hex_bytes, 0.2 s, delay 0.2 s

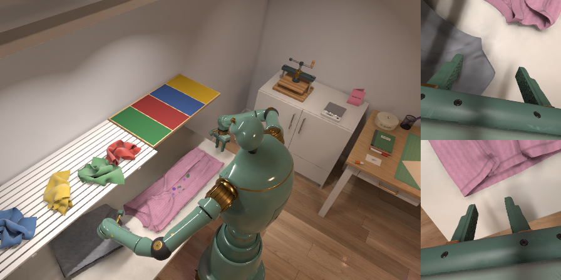R 174 1430 1369, -6 98 -20, -63 12 77, 44. L -320 1446 742, 21 91 37, 90 -3 -44, 85. Base. Camera 2302, 5 70 71, 100 -8 0

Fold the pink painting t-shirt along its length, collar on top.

84B83184F7C07E38E392D9827D389A81F7D680A623800800800
